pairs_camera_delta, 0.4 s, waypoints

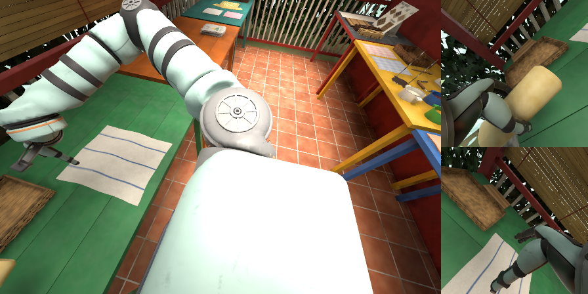R -468 31 429, -7 56 83, -96 -26 9, 81, tips 13 -10 103, 18 89 104, 3 89 105. L -485 316 273, -8 56 83, 99 11 2, 51, tips 12 -6 105, 18 -70 105, 3 -71 105. Base. Head -75 55. Camera 611, 7 -56 -83

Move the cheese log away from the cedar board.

R: position x=+0 y=-1 z=+1 | L: position x=+0 y=-1 z=+0 grip=-15 thumb thumb_x=+1 thumb_y=-17 thumb_z=-2 index index_x=+0 index_y=+12 index_z=-1 middle middle_x=+0 middle_y=+7 middle_z=-1 | base forward=+24 left=-118 turn_left=+0.0
